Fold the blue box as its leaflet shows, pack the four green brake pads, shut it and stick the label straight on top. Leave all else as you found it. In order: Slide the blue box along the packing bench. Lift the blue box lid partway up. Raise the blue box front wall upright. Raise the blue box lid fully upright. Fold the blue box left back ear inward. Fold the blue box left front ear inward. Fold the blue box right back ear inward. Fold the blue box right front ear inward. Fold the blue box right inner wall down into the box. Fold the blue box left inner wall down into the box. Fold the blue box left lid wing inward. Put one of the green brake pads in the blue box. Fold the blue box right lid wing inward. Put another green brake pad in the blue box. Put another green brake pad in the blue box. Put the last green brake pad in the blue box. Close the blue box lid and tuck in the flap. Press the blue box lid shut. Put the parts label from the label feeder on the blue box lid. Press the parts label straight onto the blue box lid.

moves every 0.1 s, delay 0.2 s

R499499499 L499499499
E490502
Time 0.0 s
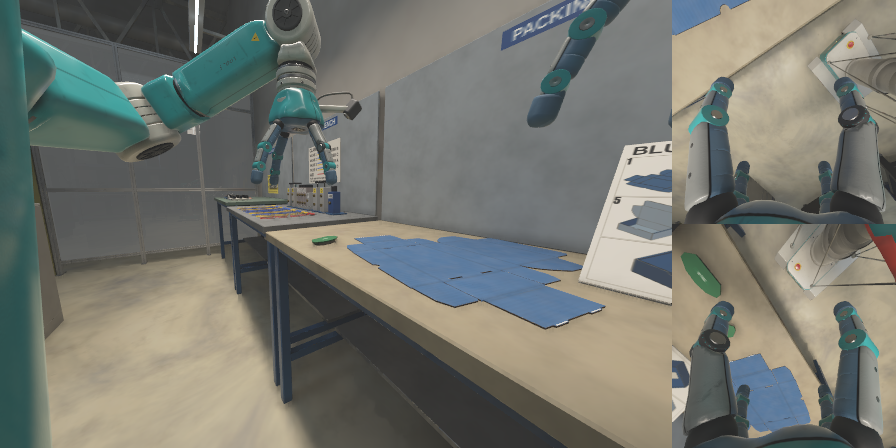C510 R548489277500600500426500567126t500427623i572500623m500572623r428500623e598467236 L484497342500600500574500433126t500573623i573500623m500427623r427500623e420476342 E543509

E466507
E432513
E400519
E379523
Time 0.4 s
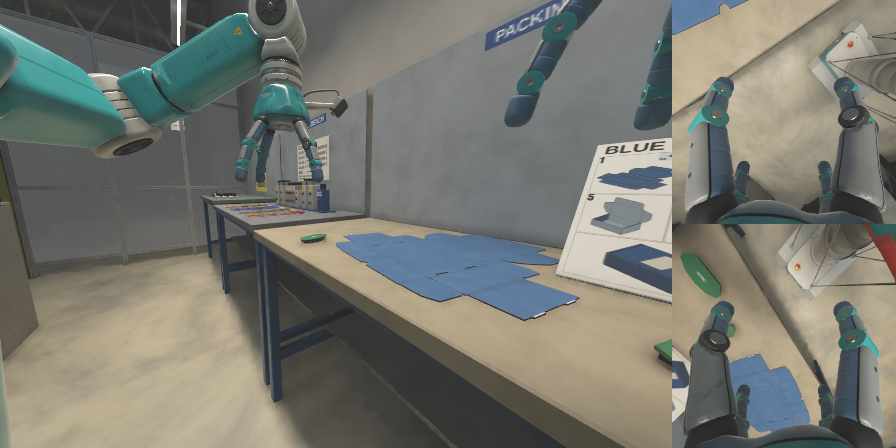C511 R544489280500600500421500561126t500427623i572500623m500572623r428500623e597467243 L475497340500600500580500439126t500573623i573500623m500427623r427500623e410476335 E538510

E374524
E385522
E412517
E448510
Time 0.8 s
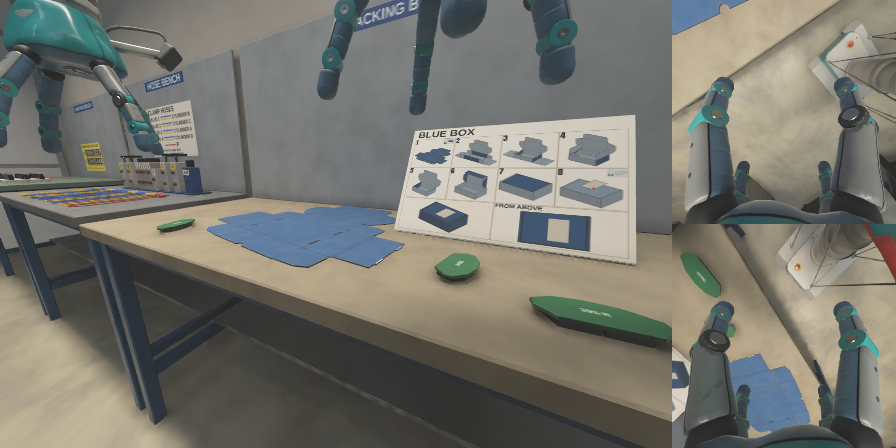C516 R512486294500600500401500514126t500427623i572500623m500572623r428500623e577464288 L423495313500600500599500486126t500573623i573500623m500427623r427500623e369473277 E509515

hold
hold
hold
hold
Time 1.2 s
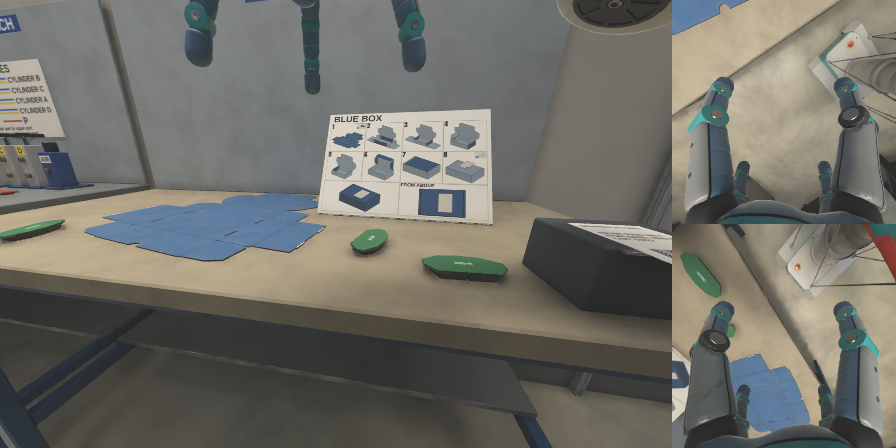C519 R495485294500600500400500490126t500427623i572500623m500572623r428500623e560463304 L404494291500600500600500510126t500573623i573500623m500427623r427500623e361472244 E495518

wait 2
R500497500 L500497500
R500495499 L500495499
R500491499e500493499 L500491499e500493499
R500486499e501487498 L500486499e500487499
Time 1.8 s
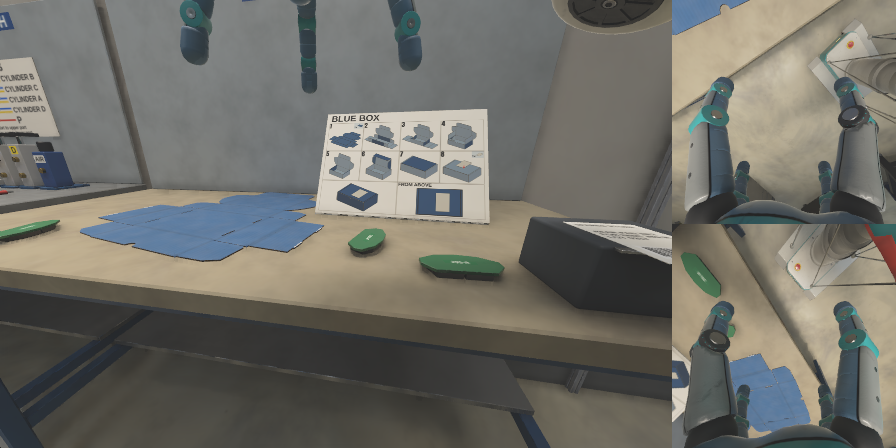C519 R495485294500600500401500490126t500427623i572500623m500572623r428500623e559463304 L404493291500600500599500510126t500573623i573500623m500427623r427500623e361472243 E495518

R500482498e501483498 L501482499e501484499
R501479498e501481498 L501479499e501481499
R500475499e500477497 L500475499e501477499
R500472499e500475497 L500472499e501477499
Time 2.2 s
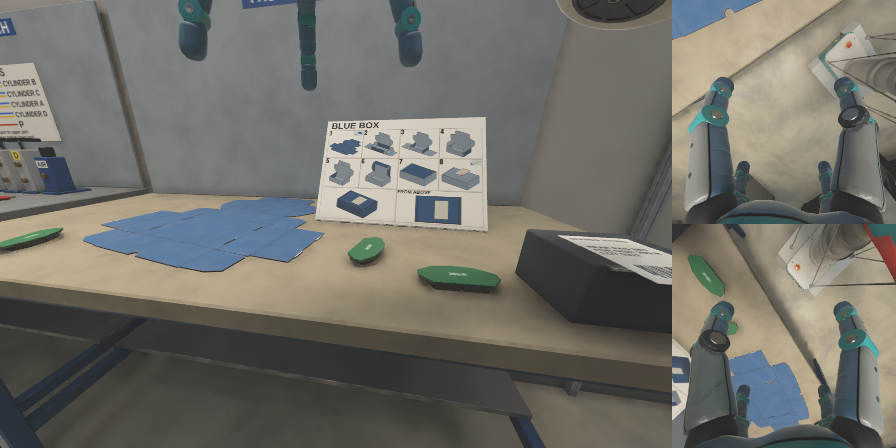C519 R495485294500600500401500490126t500427623i572500623m500572623r428500623e559464303 L404493291500600500599500510126t500573623i573500623m500427623r427500623e361473243 E495518

R500473499e500476497 L500473499e501477500
R500477499e500479498 L500477499e501479499
R500478499e500479498 L500477499e501479499
R500478500e501480498 L500478499e500480499
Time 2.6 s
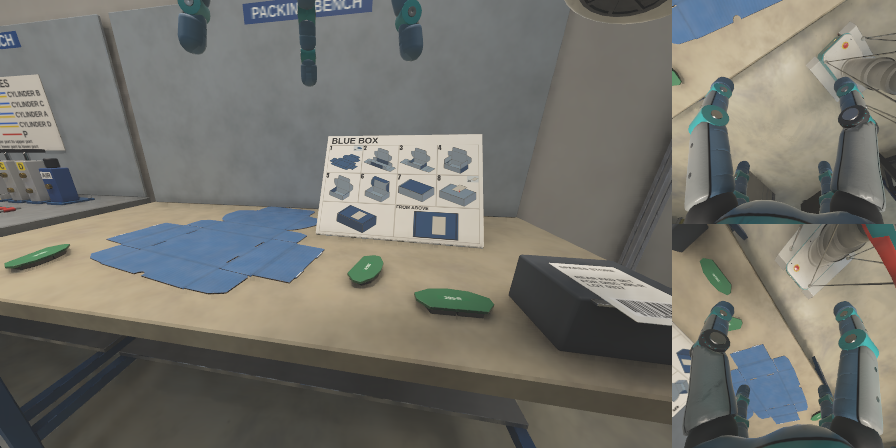C519 R495483294500600500401500490126t500427623i572500623m500572623r428500623e559463302 L404492291500600500599500510126t500573623i573500623m500427623r427500623e361473243 E495518

R501480499e501481499 L500480499e500481499
R500477499e500479498 L500478499e500479500
R500477499e500479498 L501477499e500478500
R500479499e500481499 L501479499e500480499
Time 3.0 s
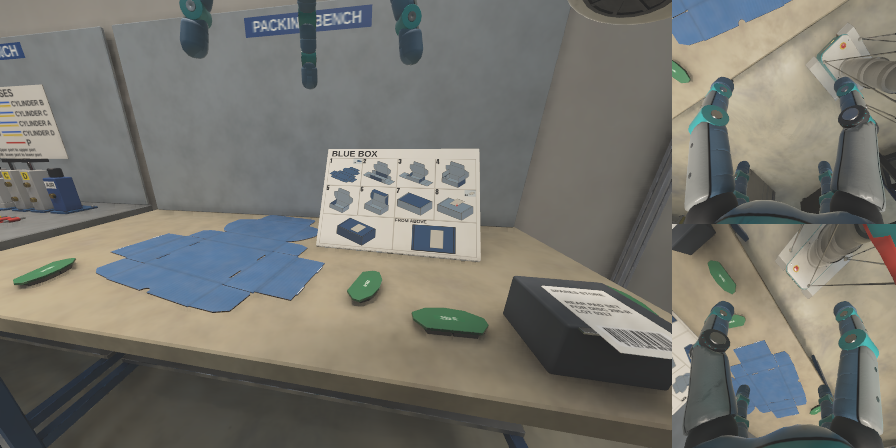C519 R495484294500600500401500490126t500427623i572500623m500572623r428500623e560464302 L404493291500600500599500510126t500573623i573500623m500427623r427500623e362473243 E495518

R500478499e500479499 L500477499e500480500
R500475500e500477499 L500475500e501478500
R500476499e500478499 L500476499e500477499
R500477499e500479499 L500477499e500478499
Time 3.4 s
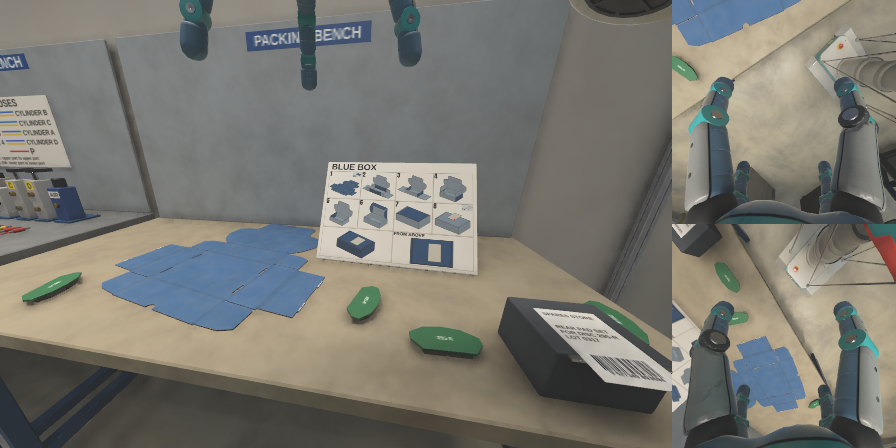C519 R495484295500600500401500490126t500427623i572500623m500572623r428500623e560464301 L404493291500600500599500510126t500573623i573500623m500427623r427500623e362474243 E495518

R500478499e500479499 L500477499e500479499
R500480499e500481499 L500479499e500481500
R501479499e500482499 L500480499e500482500
R500481499e500483500 L501481499e500483500
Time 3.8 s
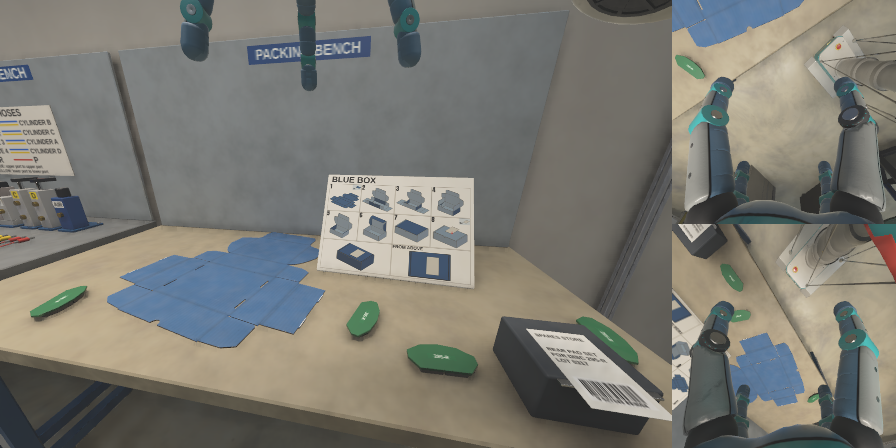C519 R495484295500600500401500490126t500427623i572500623m500572623r428500623e560464301 L404493292500600500599500510126t500573623i573500623m500427623r427500623e362473243 E495518

R500480499e500481500 L501480499e500481500
R500478499e500479500 L500478499e500479499
R500476499e500478499 L500476499e499478500
R500478499e500479500 L500477499e500479500
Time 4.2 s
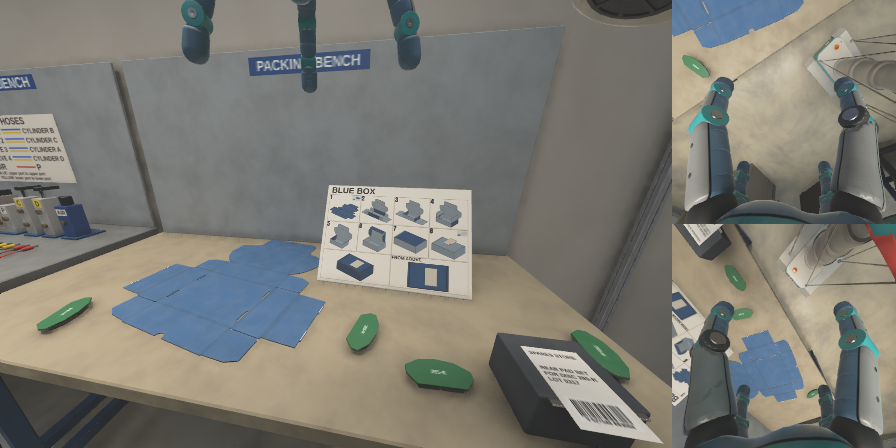C519 R495485295500600500401500490126t500427623i572500623m500572623r428500623e560464300 L404493292500600500599500510126t500573623i573500623m500427623r427500623e362474243 E495518

R500479499e501480500 L500480499e500480499
R500482499e501482500 L500483499e499481498
R500487499e501487500 L500486499e499485498
R501492499e501493500 L500491499e500492500
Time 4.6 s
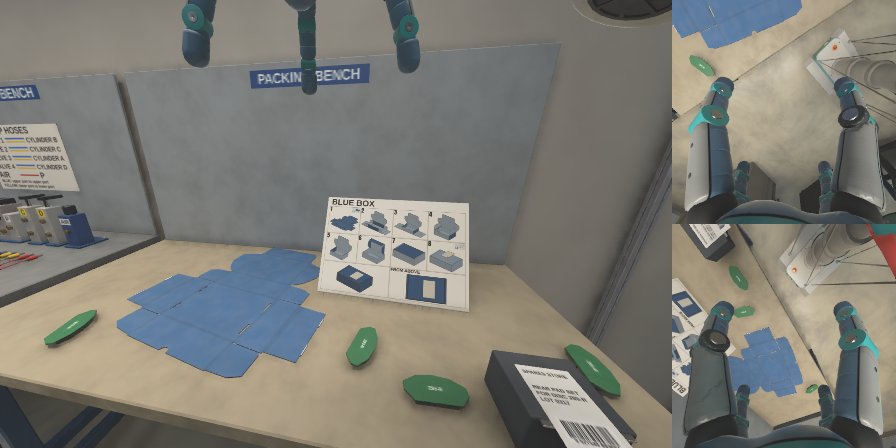C519 R495485295500600500401500490126t500427623i572500623m500572623r428500623e560464300 L404494292500600500599500510126t500573623i573500623m500427623r427500623e362474243 E495518

hold
hold
R500497499
L500497499
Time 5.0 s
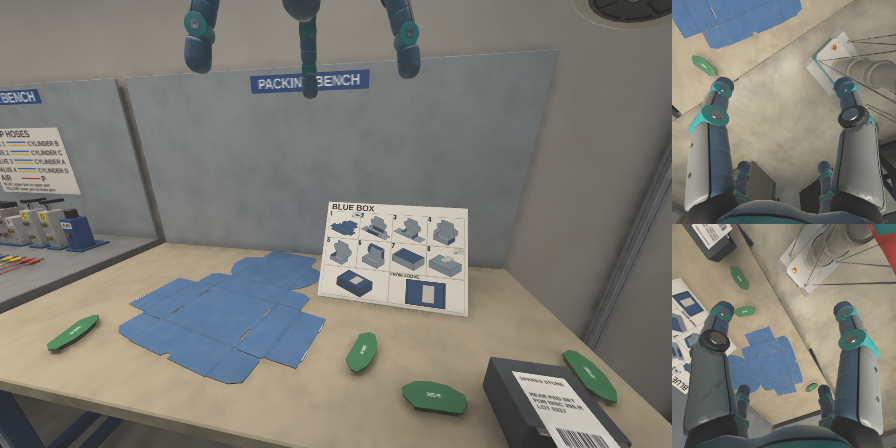C519 R495486295500600500401500490126t500427623i572500623m500572623r428500623e560464300 L404495292500600500599500510126t500573623i573500623m500427623r427500623e362473242 E495518

hold
E500503
E500521
E500548
E500570
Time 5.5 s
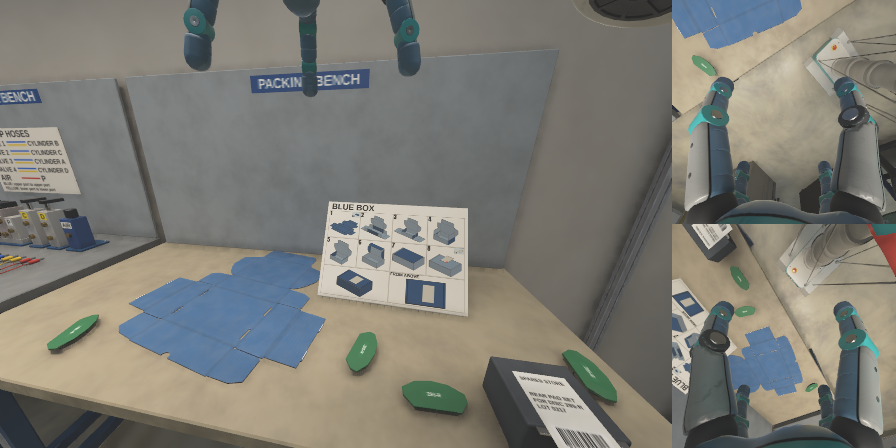C519 R495486295500600500401500490126t500427623i572500623m500572623r428500623e560463300 L404494292500600500599500510126t500573623i573500623m500427623r427500623e362473242 E495518

E500573
E500554
hold
hold
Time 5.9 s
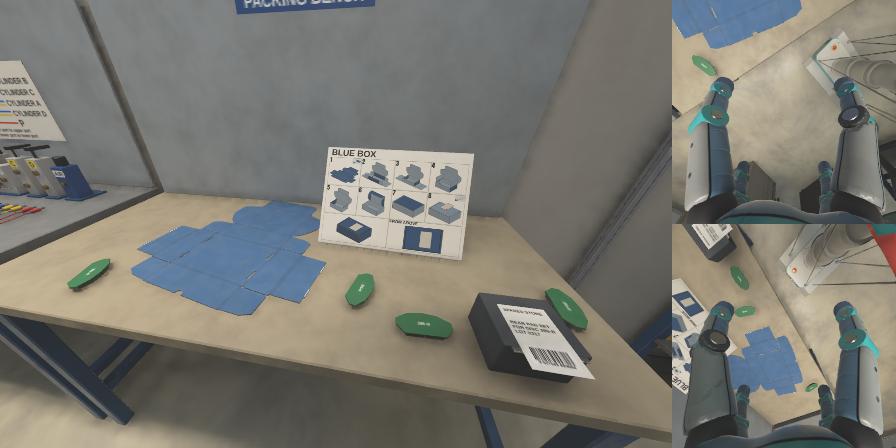C533 R495480296500600500401500490126t500427623i572500623m500572623r428500623e560457301 L404488292500600500599500510126t500573623i573500623m500427623r427500623e362467243 E495532

hold
hold
hold
hold
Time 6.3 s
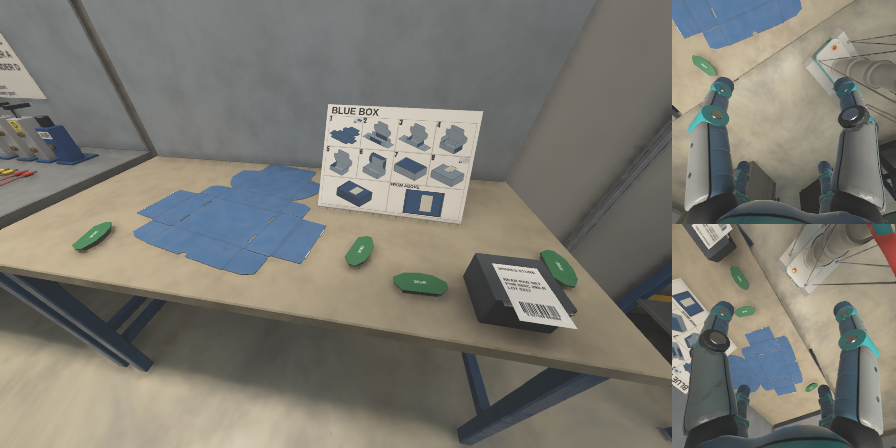C539 R495477296500600500401500490126t500427623i572500623m500572623r428500623e560455302 L404486293500600500599500510126t500573623i573500623m500427623r427500623e362464244 E495538

hold
B500500503
B500500510
B500500521
R499498498 B500501530
L499498497 B500502537
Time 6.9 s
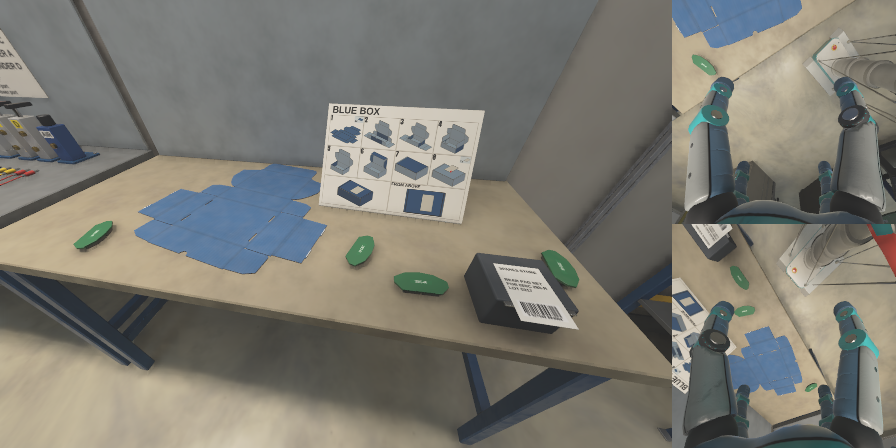C539 R495477296500600500401500490126t500427623i572500623m500572623r428500623e560455301 L404486293500600500599500510126t500573623i573500623m500427623r427500623e362464243 E495538

B500503544
B500504552
L500499499 B500506558
B500508562
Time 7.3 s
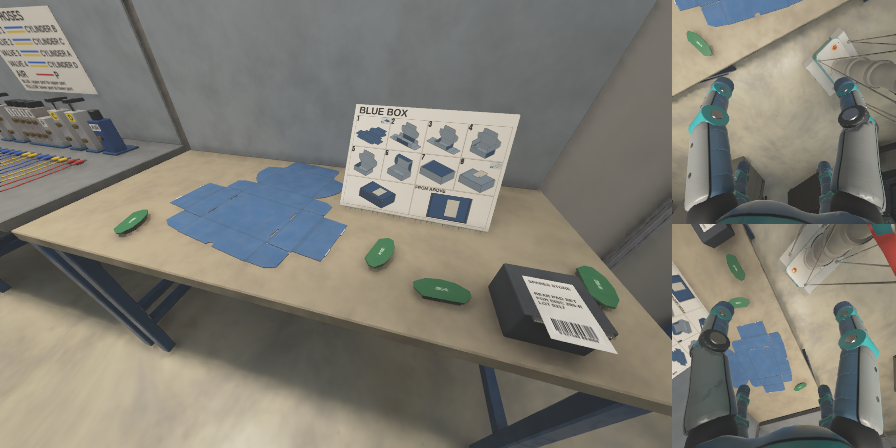C539 R495477296500600500401500490126t500427623i572500623m500572623r428500623e560455302 L404486293500600500599500510126t500573623i573500623m500427623r427500623e362464244 E495538

R499498499 B500510567
B501512571
B502514576
L498499500 B502517575
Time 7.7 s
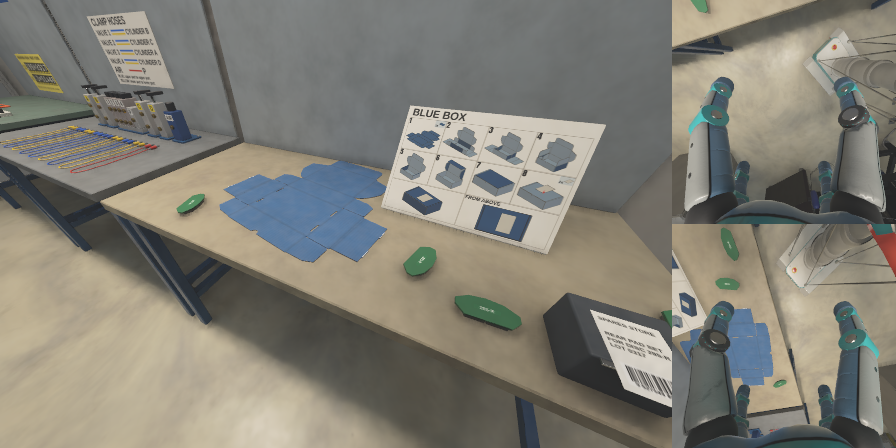C539 R495477296500600500401500490126t500427623i572500623m500572623r428500623e560455302 L404486293500600500599500510126t500573623i573500623m500427623r427500623e362464243 E495538

B503519575
R500499499 B503522574
B503525568
B502527567
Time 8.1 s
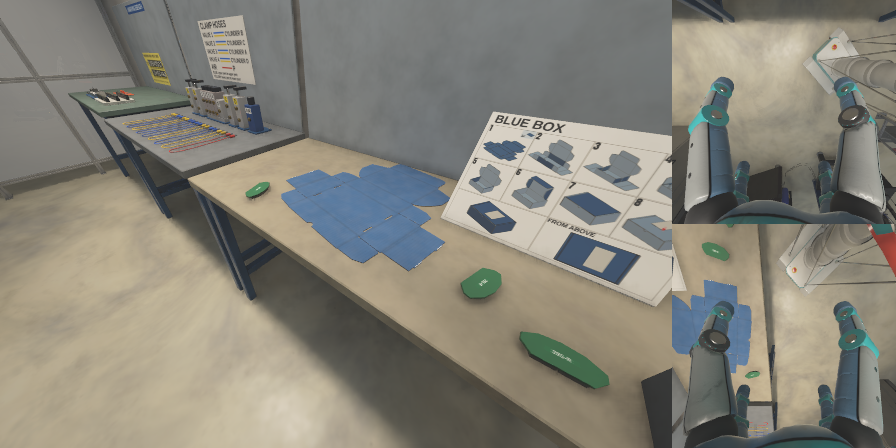C539 R495477296500600500401500490126t500427623i572500623m500572623r428500623e559455302 L404486293500600500599500510126t500573623i573500623m500427623r427500623e362464243 E495538

B502530565
B501533559
B501535553
B501538548
